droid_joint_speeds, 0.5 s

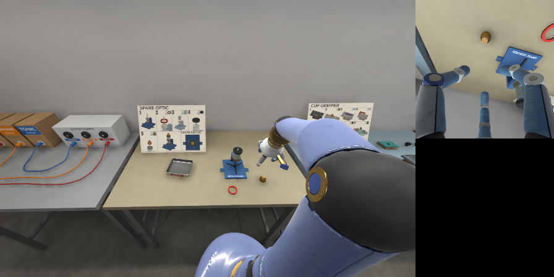R joints 55 2 36 115 2 43 -93, 477 -134 1007, 34 -8 -94, 28 96 3, 64, tips 0 -39 147, 35 20 147, -34 20 146. Torso joints 456. Base. Camera 25 149 1492, 78 -2 -63, -3 -100 0

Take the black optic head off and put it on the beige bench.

[-0.54, 0.48, 0.21, -0.78, -0.54, 0.87, 0.86, 0.55, 0.000, 0.000, 0.000, 0.000, 0.000, 0.000, 0.000, 0.000, 0.000, 0.000, 0.000, 0.000, 0.000]
